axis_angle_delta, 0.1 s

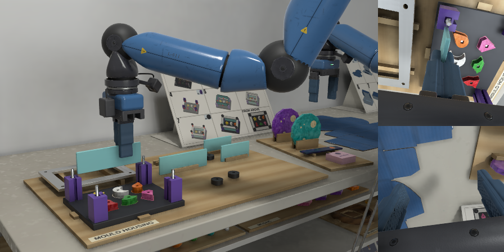R 485 -272 141, 0 0 -100, 0 100 0, 94. L 440 514 102, 0 0 -100, -100 6 0, 4. Base. Camera -318 960 345, 75 -62 -21, -63 -77 1

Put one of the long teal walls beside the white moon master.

left position: 0.0 0.1 -0.4; gripper: 0.0
base: 0.0 0.0 0.0
